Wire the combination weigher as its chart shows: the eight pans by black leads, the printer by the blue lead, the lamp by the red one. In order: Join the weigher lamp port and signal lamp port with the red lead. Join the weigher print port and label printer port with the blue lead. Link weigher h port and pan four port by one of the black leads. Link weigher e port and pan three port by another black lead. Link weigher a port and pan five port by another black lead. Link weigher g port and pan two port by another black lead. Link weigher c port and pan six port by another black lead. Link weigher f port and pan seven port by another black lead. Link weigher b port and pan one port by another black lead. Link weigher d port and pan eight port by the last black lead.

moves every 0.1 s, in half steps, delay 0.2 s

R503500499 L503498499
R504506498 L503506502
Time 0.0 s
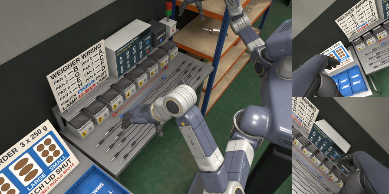C547 R555669545500600500412500548096t515488623i521606624m504606625r487607622l472604602e621681546 L496675376500600500588500452096t515512623i521394624m504394625r487393622l472396602e551677317

R507516497503500499500e514506504 L505516510497500501500
R509536494507500497500e532514509 L504534519495500504500
R511556490508500495500e546516510 L506550528492500505500
R513574487510500495500e562518510 L509566534490500505500
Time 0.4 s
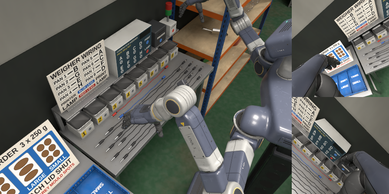C547 R556672544501600502412500548096t515488623i521606624m504606625r487607622l472604602e622682546 L496678378500600499588500453096t515512623i521394624m504394625r487393622l472396602e550678317

R518588483513500494500e571508507 L509578541486500508500
R517594480514500492500e570494501 L508584543485500509500
R515596479515500491500e552500500 L507586545484500511500
R515594479518500490500e528518501 L506588544482500510500
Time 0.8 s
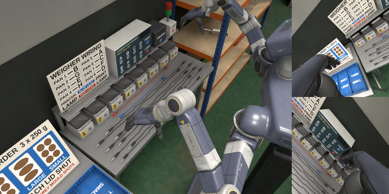C547 R558690541506599511412500548096t515488623i521606624m504606625r487607622l472604602e635685548 L497693386495599489588499453096t515512623i521394624m504394625r487393622l472396602e549682317

R514592481520500491500e513526501 L502590542481500512500
R513594482518500490500e506526501 L504590543481502512500
R514594481519500488500e496524502 L508586543481502512500
R515594479521500489500e487520501 L510586544481500512500
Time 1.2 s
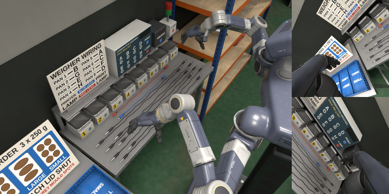C547 R562711538513596525412500548096t515488623i521606624m504606625r487607622l472604602e643687548 L497713395487596475588500453096t515512623i521394624m504394625r487393622l472396602e544685320

R513594480521500489500e479518503 L512586545481500512500
R512588481518500490500 L511580542481500512500
R510578485517500492500 L505570536485500509500
R508560486513500494500 L505554527489500507500
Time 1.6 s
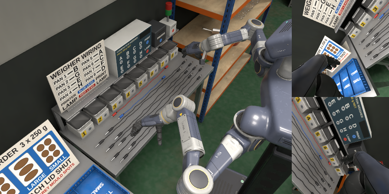C547 R564732534521590539412500548096t515488623i521606624m504606625r487607622l472604602e641692548 L498733404479590461588500452096t515512623i521394624m504394625r487393622l472396602e533685331

R506540490508500495500 L505538515492500505500
R506520494504500498500 L505520508495500504500
R504506498 L503506502
hold
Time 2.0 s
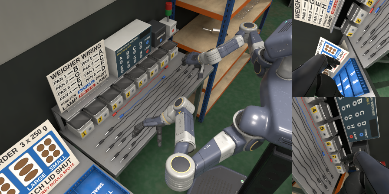C547 R566744532525585546412500548096t515488623i521606624m504606625r487607622l472604602e636696548 L499743409475585454588500453096t515512623i521394624m504394625r487393622l472396602e524689342

R501500498
hold
hold
R503498499
L504498498
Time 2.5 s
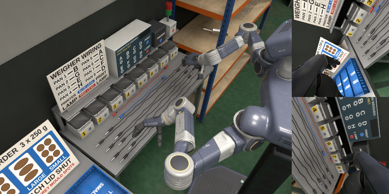C547 R566744532525585547412500548096t515488623i521606624m504606625r487607622l472604602e635697548 L499744410474585454588501453096t515512623i521394624m504394625r487393622l472396602e523689344

hold
hold
hold
B504498498
B513493491
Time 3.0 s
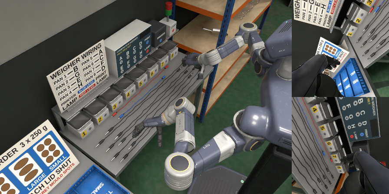C547 R566744532525585547412500548096t515488623i521606624m504606625r487607622l472604602e635697548 L499744409474585454588501453096t515512623i521394624m504394625r487393622l472396602e523689343

B525486482
B535480475
R497506512498500499500 L497502512498500499500 B543476471
B546474468
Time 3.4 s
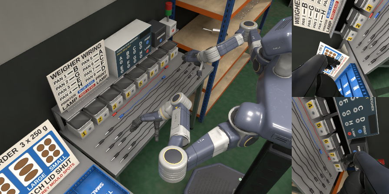C547 R566743540526585546414499551096t515488623i521606624m504606625r487607622l472604602e635697553 L495743420472585455586501449096t515512623i521394624m504394625r487393622l472396602e518689352

B546474468
R506496494 B541477471
B534481476
B523487483
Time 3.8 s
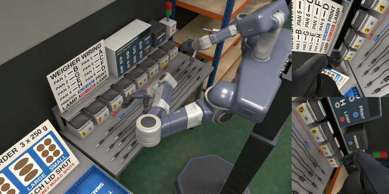C547 R565744568531585542419500559096t515488623i521606624m504606625r487607622l472604602e636697571 L483744455469585457581500441096t515512623i521394624m504394625r487393622l472396602e500689382

B511494492
hold
hold
hold
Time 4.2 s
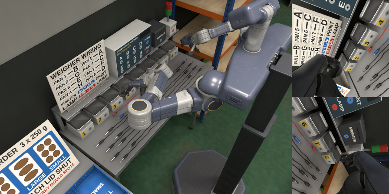C547 R567744579533585541422500563096t515488623i521606624m504606625r487607622l472604602e639697581 L480744470467585458578500438096t515512623i521394624m504394625r487393622l472396602e492689399

hold
hold
hold
hold
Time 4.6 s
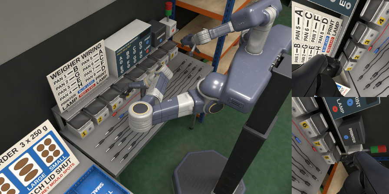C547 R567744577533585542422500562096t515488623i521606624m504606625r487607622l472604602e638697581 L480744468467585459578500438096t515512623i521394624m504394625r487393622l472396602e492689399

hold
hold
hold
R500506500e497508501 L500506500e499508502
